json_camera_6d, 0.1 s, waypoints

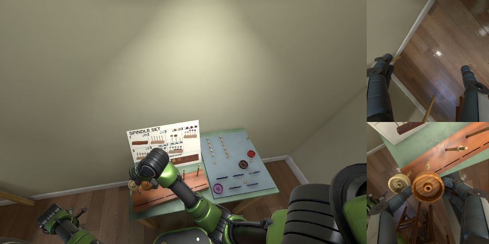R -163 274 654, 0 66 75, 99 11 -10, 53, tips 0 -36 145, 12 35 146, -12 34 146. L -595 549 815, -33 41 85, 67 74 -9, 126, tips 0 75 145, 12 -74 147, -12 -74 147. Base. Head -9 49. Camera 1716, 0 -66 -75
{"right": {"position": [-0.163, 0.274, 0.654], "rotation": [0.150, -0.742, 0.653, 0.989, 0.113, -0.099], "gripper": 0.053, "thumb": [0.000, -0.036, 0.145], "index": [0.012, 0.035, 0.146], "middle": [-0.012, 0.034, 0.146]}, "left": {"position": [-0.595, 0.549, 0.815], "rotation": [0.662, -0.540, 0.520, 0.672, 0.735, -0.091], "gripper": 0.126, "thumb": [0.000, 0.075, 0.145], "index": [0.012, -0.074, 0.147], "middle": [-0.012, -0.074, 0.147]}, "base": [0.000, 0.000, 0.000], "head": [-0.152, 0.850]}

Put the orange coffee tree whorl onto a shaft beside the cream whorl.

{"right": {"position": [-0.161, 0.269, 0.660], "rotation": [0.161, -0.740, 0.653, 0.987, 0.119, -0.108], "gripper": 0.038, "thumb": [0.000, -0.025, 0.143], "index": [0.012, 0.025, 0.145], "middle": [-0.012, 0.024, 0.145]}, "left": {"position": [-0.595, 0.549, 0.814], "rotation": [0.662, -0.539, 0.521, 0.671, 0.736, -0.090], "gripper": 0.126, "thumb": [0.000, 0.075, 0.145], "index": [0.012, -0.074, 0.147], "middle": [-0.012, -0.074, 0.147]}, "base": [0.000, 0.000, 0.000], "head": [-0.152, 0.850]}
